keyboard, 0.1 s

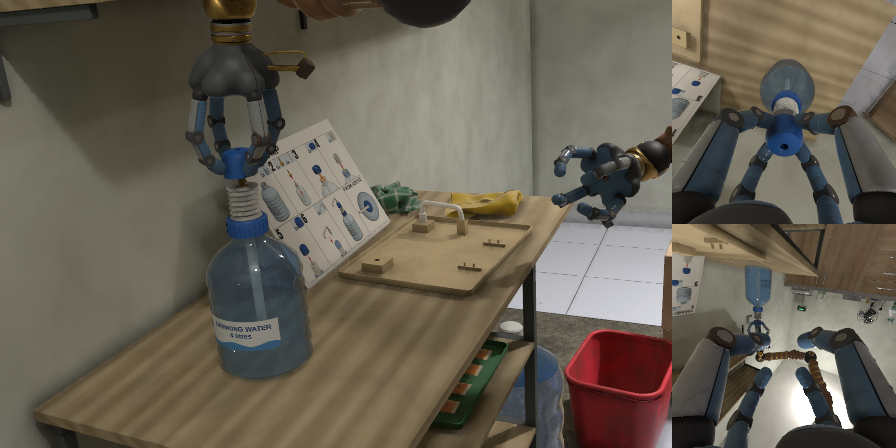R 418 451 1397, -77 -3 -63, 51 -62 -59, 60, tips 0 -40 179, 40 0 179, 0 39 179, -40 0 179. L -177 266 1128, -9 99 5, 57 10 -81, 47, tips 0 33 178, 32 0 178, 0 -33 178, -34 0 178. Camera 615, -3 32 95, 99 10 0

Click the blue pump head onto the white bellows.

R> x1 L> a1 f1 s1 x15
